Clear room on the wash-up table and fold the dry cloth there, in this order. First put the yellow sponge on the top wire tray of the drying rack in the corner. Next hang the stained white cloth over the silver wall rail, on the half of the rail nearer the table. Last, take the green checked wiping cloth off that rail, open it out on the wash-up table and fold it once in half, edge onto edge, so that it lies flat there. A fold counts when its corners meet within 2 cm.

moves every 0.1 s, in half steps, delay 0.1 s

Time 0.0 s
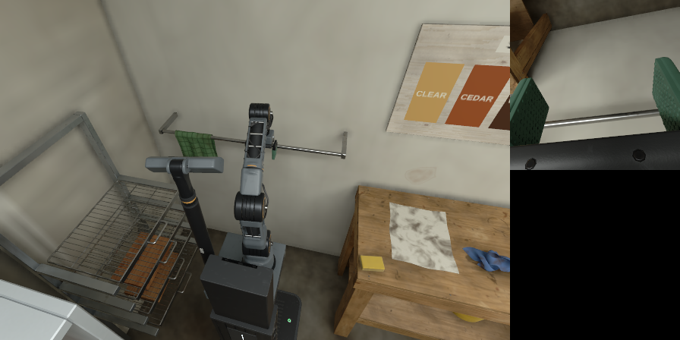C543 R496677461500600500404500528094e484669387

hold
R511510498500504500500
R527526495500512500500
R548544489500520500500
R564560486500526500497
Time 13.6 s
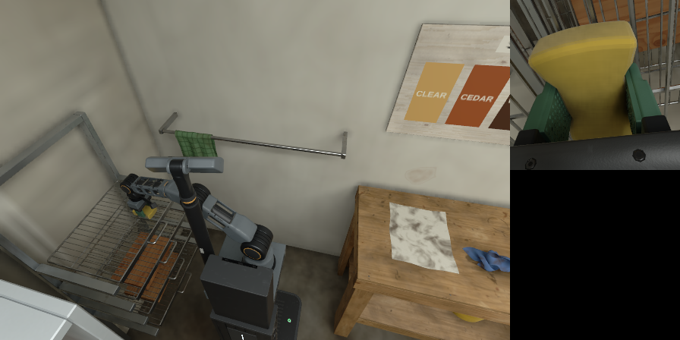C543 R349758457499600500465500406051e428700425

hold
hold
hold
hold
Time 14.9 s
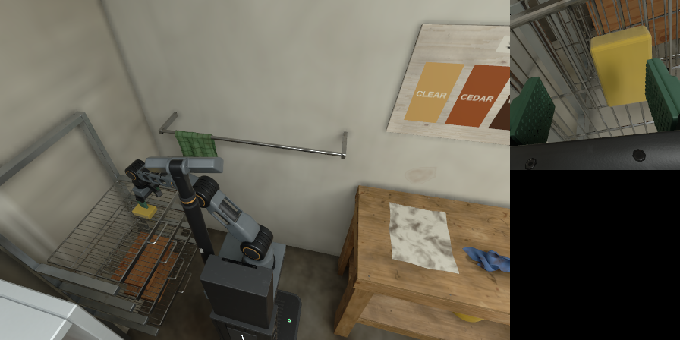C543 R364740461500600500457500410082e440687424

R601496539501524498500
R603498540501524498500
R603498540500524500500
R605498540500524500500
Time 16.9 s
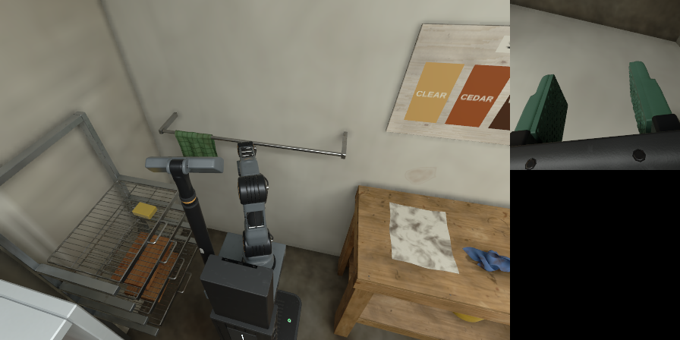C543 R481740487500600500401500490057e486668405

R611510496500530500500
R611512490501530498500
R608516482501530498500
R607518473499530497496
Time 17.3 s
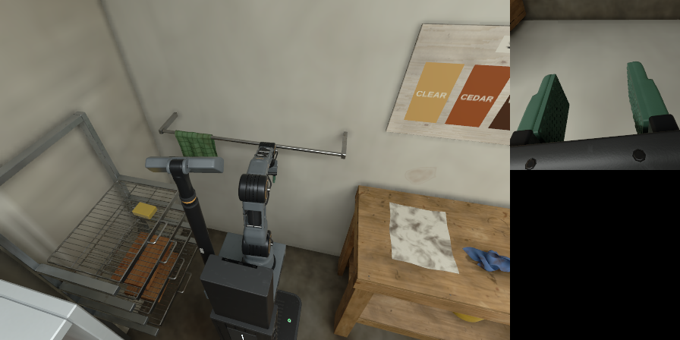C543 R505743486499600500401499512054e488668406

R603520464499528497500
R602522457501526498500
R597522451501526498500
R593524445499526497500
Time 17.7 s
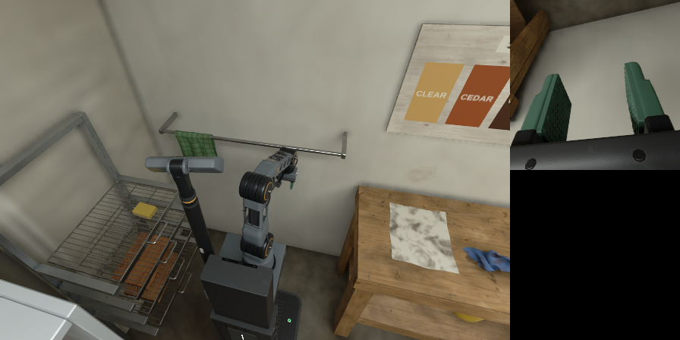C543 R527747478499600501406499533050e490668407

R592526441499526497500
R590526440498524499500
R590526440498524499500
R590526440499524497500
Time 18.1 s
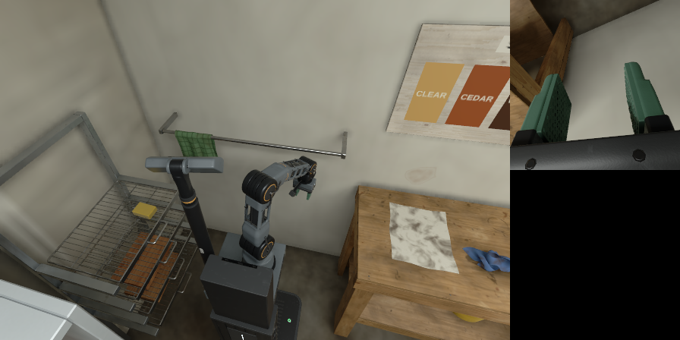C543 R547752465499600500414499551050e494668409

R590526440501522498500
R590526440500520500500
R592528441498520499500
R592528441499518497500
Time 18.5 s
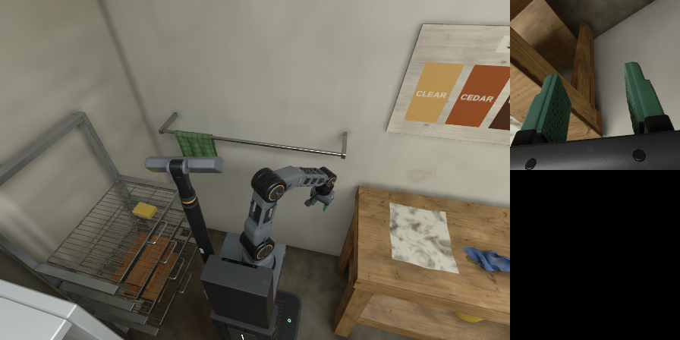C543 R566758452499600501424499565050e502670411

R592528441499516497500
R593528439499514497500
R592528441498512499500
R592528441500512500500
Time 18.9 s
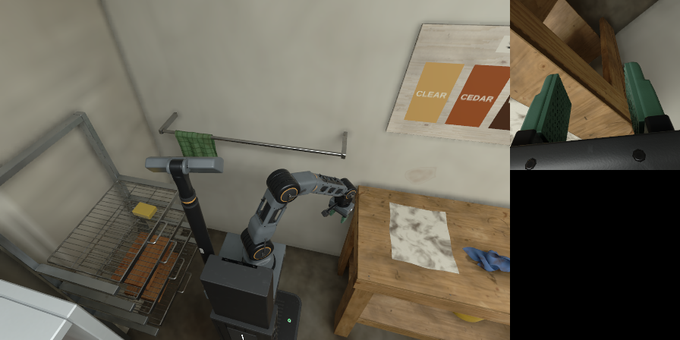C543 R585764439500600500433500574050e515674412

R592530441501512498500
R592530441499512497500
R592530441499510497500
R594530441500510500500
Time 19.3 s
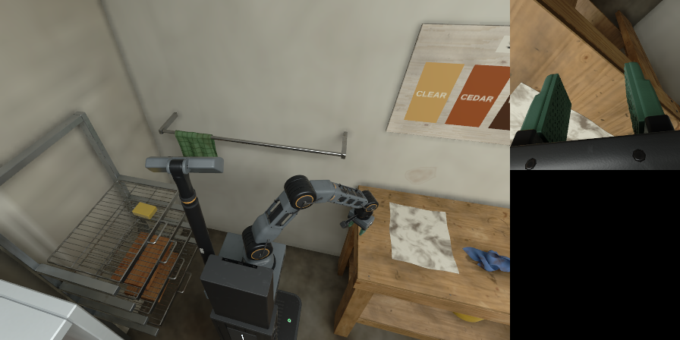C543 R605770426499600500440499580050e530682410

R592530443500510500500
R592530443499510497500
R589528444499512497500
R584528446500510500500
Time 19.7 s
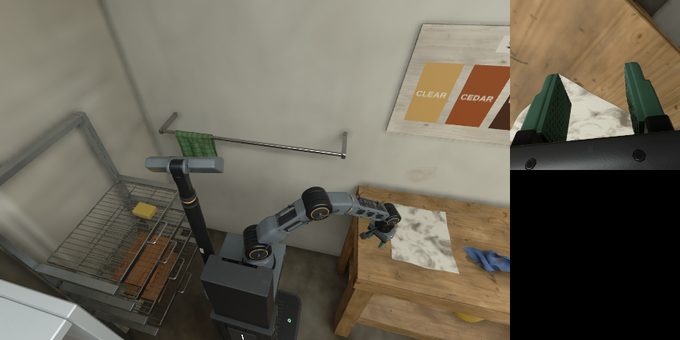C543 R624777413499600500446499584050e546695406

R568524456500508500500
R548518470499506497500
R526508486
hold
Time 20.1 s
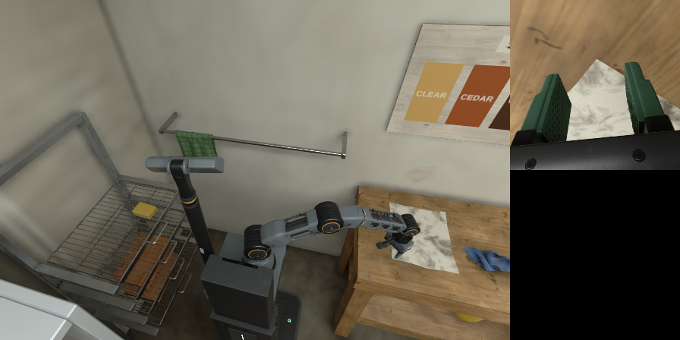C543 R639781403499600500452499588050e556710402

hold
hold
R516512510504502493500
R533526520508506484500
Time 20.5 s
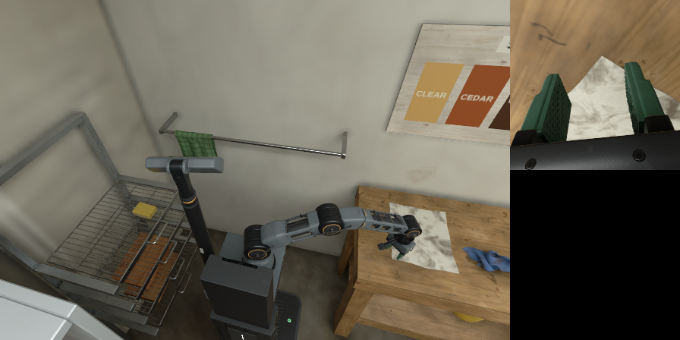C543 R640782402500600500452500588050e557712402

R549538530510508476500
R559546537514510471503
R564550541515510469500
R562550540515510469500
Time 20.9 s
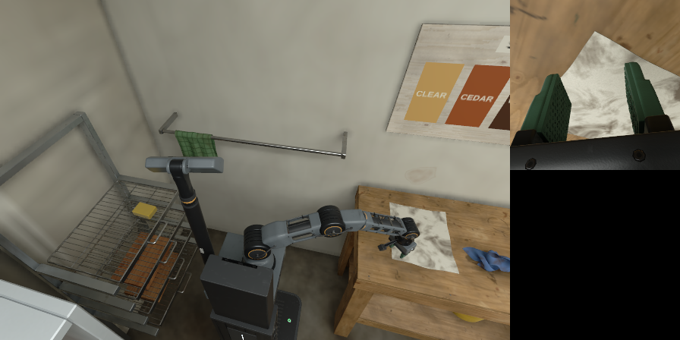C543 R650789408516598507457500590050e560717403

R549550530510508476500
R530552517508506484500
R516548510
R505536504
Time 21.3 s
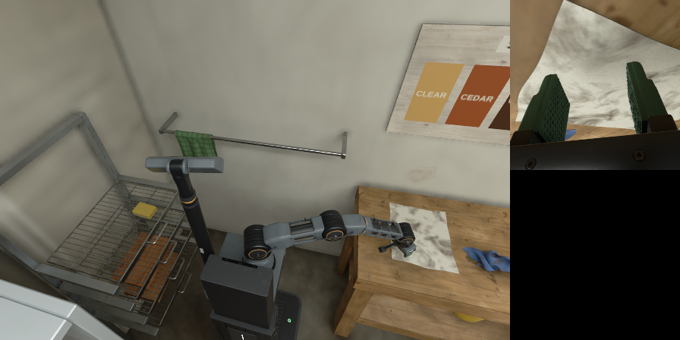C543 R660801415533593514463500593053e563727405

R500520500
hold
R498504499500500500497
hold
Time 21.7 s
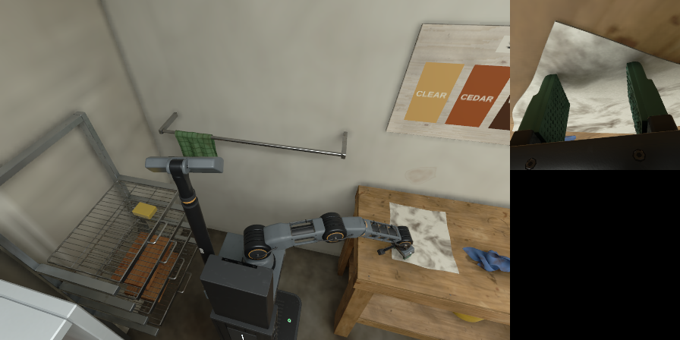C543 R661805415535593514463500593053e563730405

hold
R500504500500500500509
hold
hold
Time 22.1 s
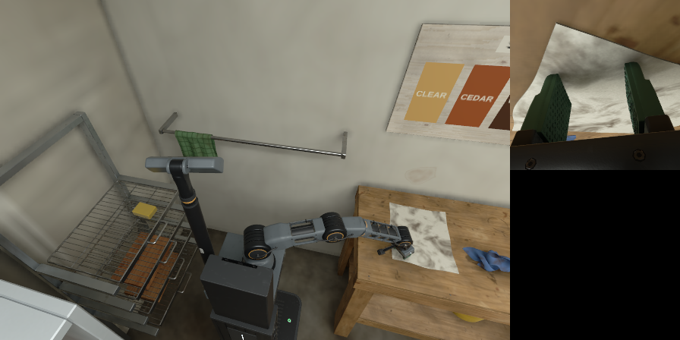C543 R661805415535593514463500593050e563730405

R500506500
R500508500
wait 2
R500508500500500500490
R500508500500500500490
R500508500499500502490
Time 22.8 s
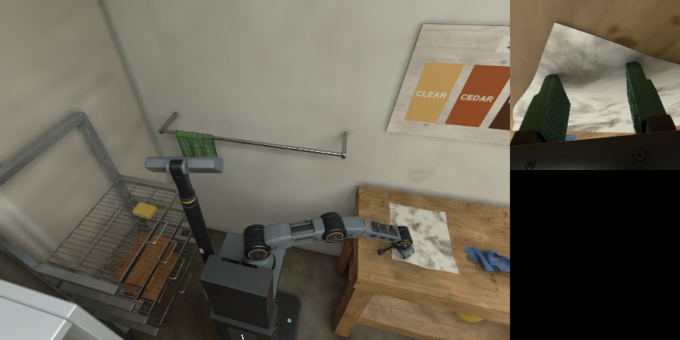C543 R661805415535593514463500593052e563730405

hold
R497508501500500500490
R497508501500500500490
R497510501499498502490
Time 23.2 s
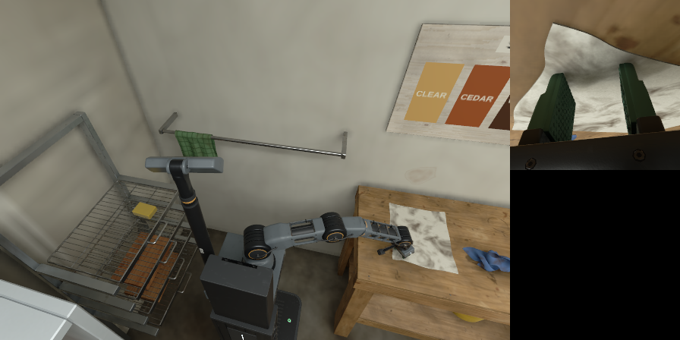C543 R661805415536592514464500593042e563730405

hold
R498508499500500500490
R500508500500500500490
R500510500499500502490
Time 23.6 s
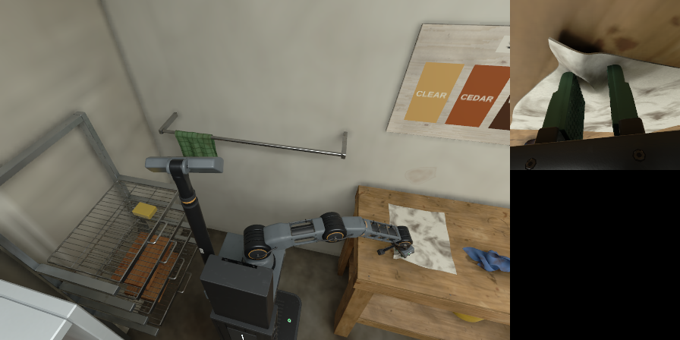C543 R661805415535593514463500593022e563730405

R500510500499500502490
R498508499502500501493
R497508501502500501494
hold
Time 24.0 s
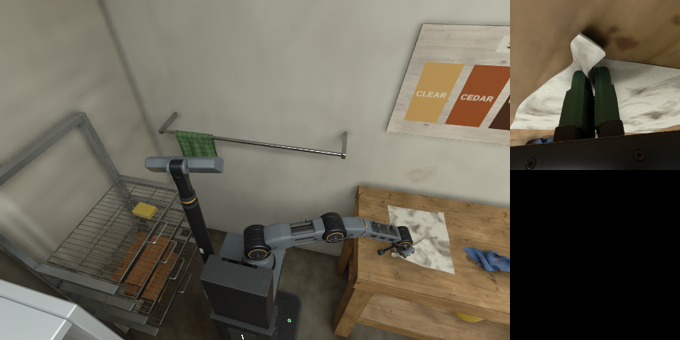C543 R661805415535593514463500593004e563730405

R500510500499500502495
hold
hold
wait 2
R494484504
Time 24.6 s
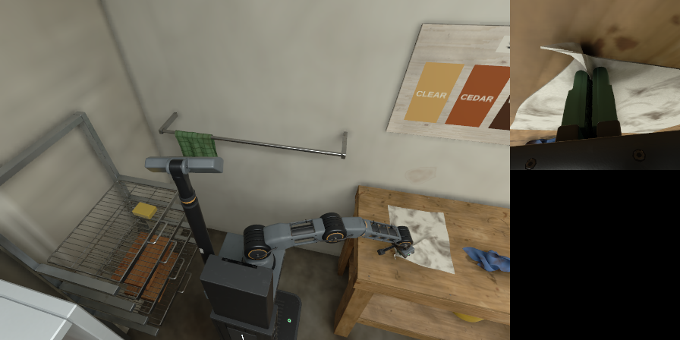C543 R661805415535593514463500593002e563730405

R489458509
R485424512
R480404514
R478394516
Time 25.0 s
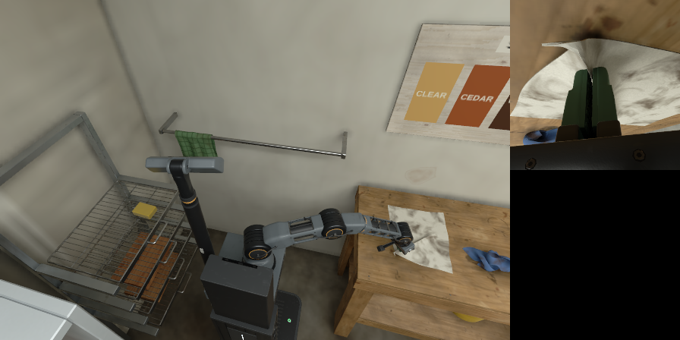C543 R659797417535593514463500593002e561722405

R475394517
R468396519500498500500
R461400522
R454402524501500498500
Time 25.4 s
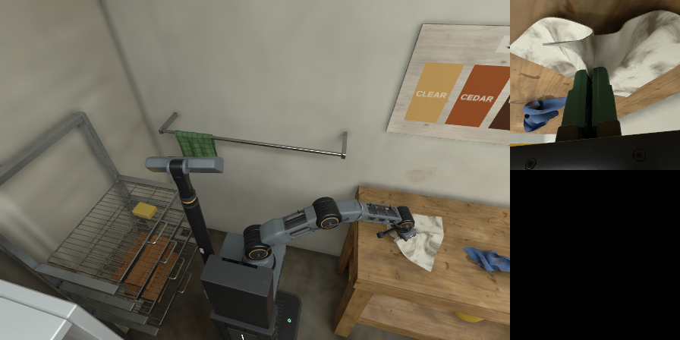C543 R653774420535593514463500593002e554706407

R447406526501498498500
R440412528501498498500
R435418528501498498500
R432420532501498498500
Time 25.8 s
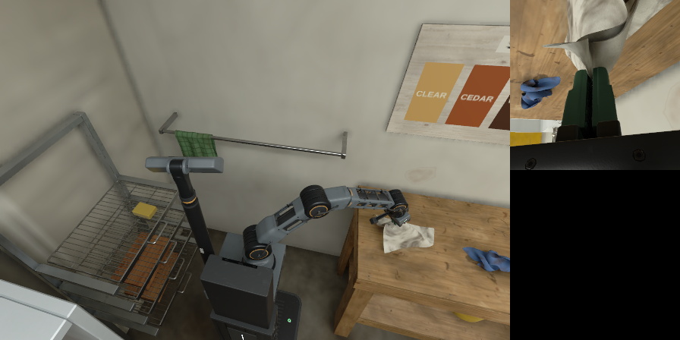C543 R642753426537592515462500593002e541690408

R430420531501498498500
R429420533501498498500
R430422531501496498500
R430422531501496498500
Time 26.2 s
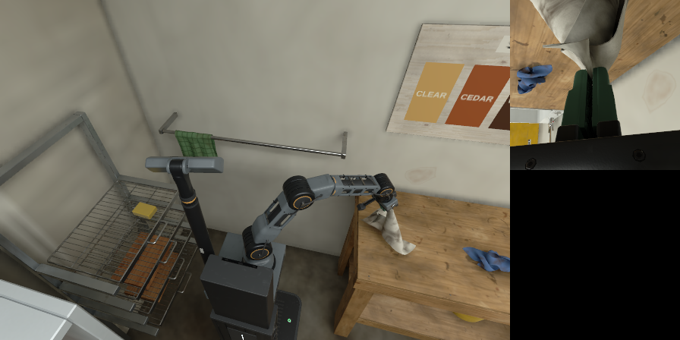C543 R627735433539591516461501592002e525678409

R429422533501498498500
R429422533501496496500
R429422535503494497500
R429422535506492496500
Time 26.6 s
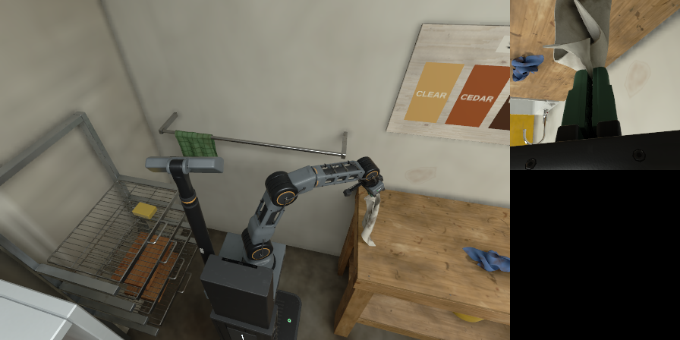C543 R612718440541590517459501591002e509671408

R430422537506488494500
R429424539507486492500
R431424542508484490500
R431426542510482491500
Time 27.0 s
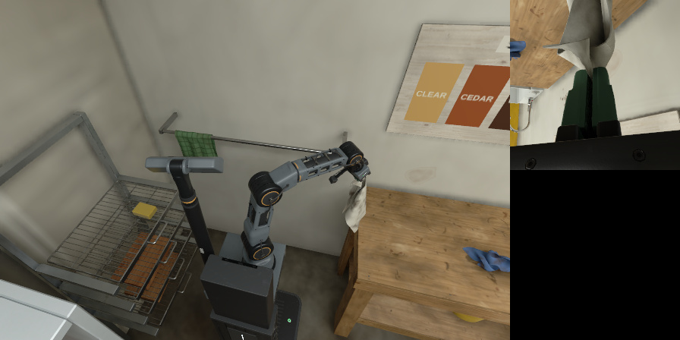C543 R596701448544587524452500588002e496668405

R428426543512480489500
R427426545513478487500
R429426547513476486500
R429426547513474486500
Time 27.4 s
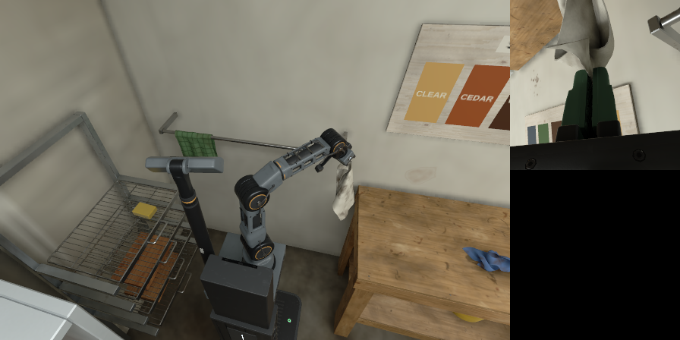C543 R581685457547580537440498580002e485668400

R429426547513472486500
R428426549515472486500
R432426551518474485500
R436422556520476484500
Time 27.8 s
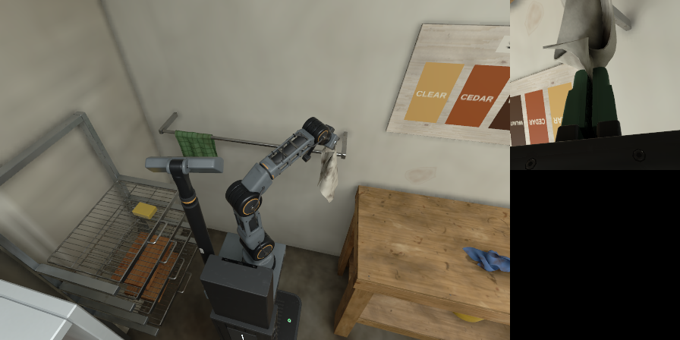C543 R565669468546571554425498566002e479668395

R443422561523476483500
R450422565527478484500
R459424569529480484500
R470426570531482483500
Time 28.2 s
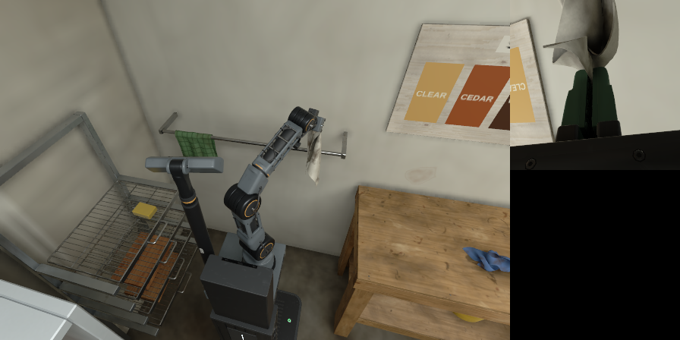C543 R552652481543554572415498552002e478668393

R476428570535484485500
R480430569535484485500
R484432571535486485500
R486434571535488485500
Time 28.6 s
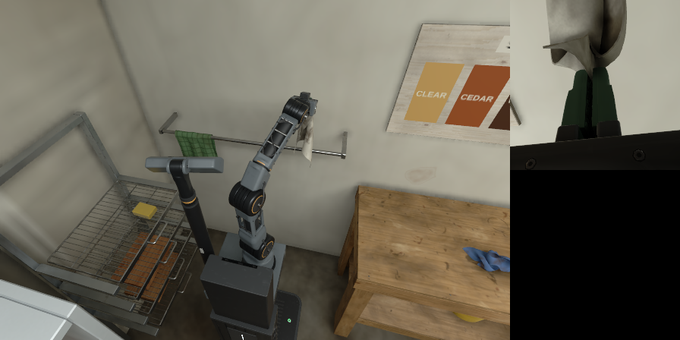C543 R546636496538531587409498541002e483668396

R488438566532488486500
R493462540520492492500
R499488515
hold
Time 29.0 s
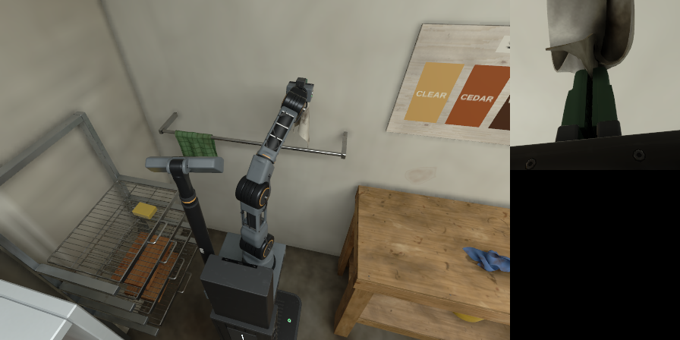C543 R543624508533509594406498533002e487667402

hold
hold
hold
hold
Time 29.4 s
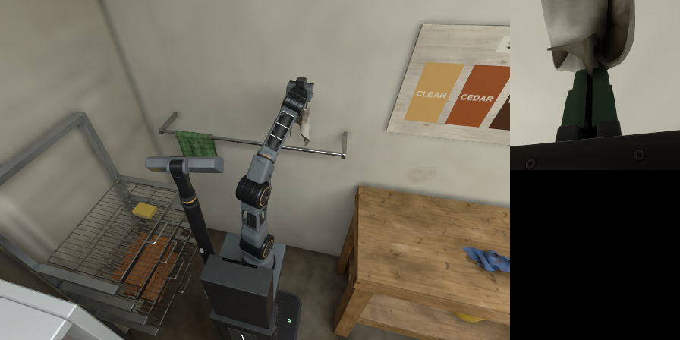C543 R543624509533508594406498533002e487668402

R499478540515494493500
R500458578530492487500
R509466603532492488500
R517480605531494490500
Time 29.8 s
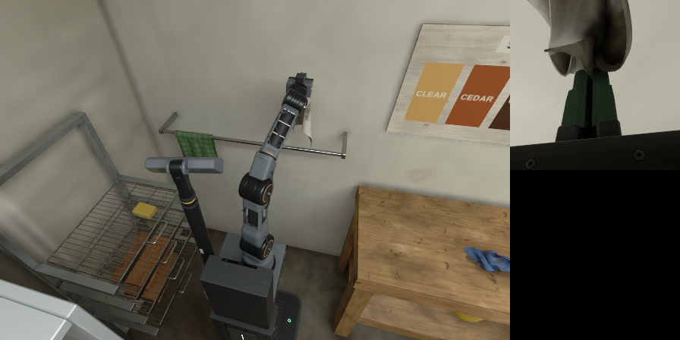C543 R543620517530497595405499530002e491668408

R523496605528498493500
R527512600519500494500
R520542572498500499500
R510566537479498505500
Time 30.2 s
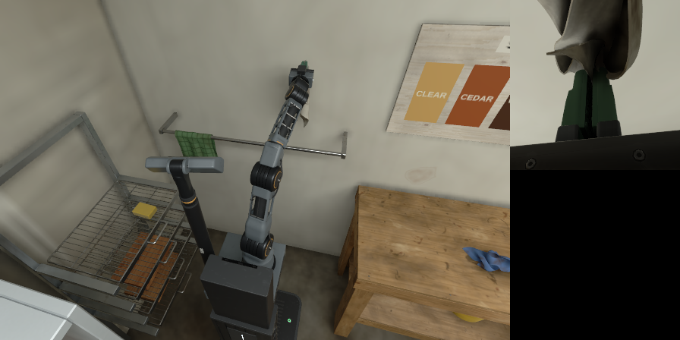C543 R548619539528478594404500528002e500673427

R502576511469500510500
R501582503464500511500
R500584500463500510500
R499586496463500510500
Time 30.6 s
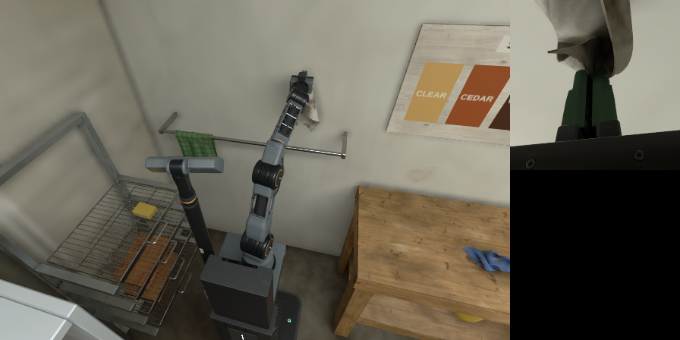C543 R549635544528499596404500528002e500674428

R497594490463500510500
R496604486463500510500
R495608477464500511500
R493610472464500511500
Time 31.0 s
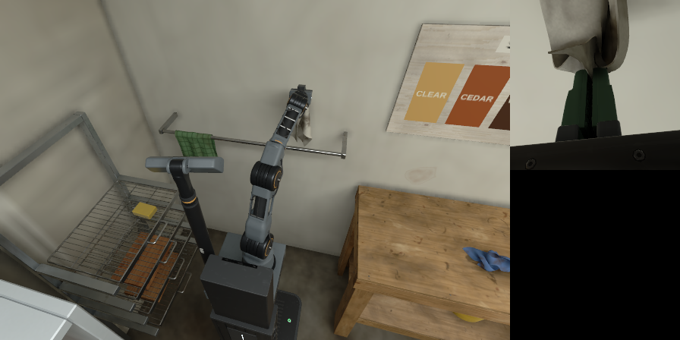C543 R549656542527527592404500528002e499672425

R491612471467500510500
R490610469467498510500
R486596455470498509500
R484576437472500507500
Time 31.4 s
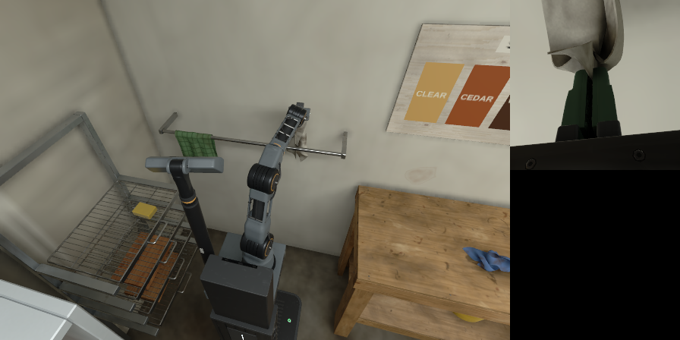C543 R547680535524551583404500528002e496670420

R478546423477500507500
R474524415484500505500
R473516412486500504500
R475518413486500504500
